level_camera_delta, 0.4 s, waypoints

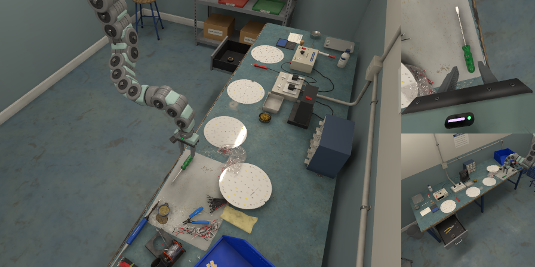R -70 1078 801, 0 100 0, -87 0 49, 52. Base. Camera 1939, 0 76 65, 100 0 0

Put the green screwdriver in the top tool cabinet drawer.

R500508500
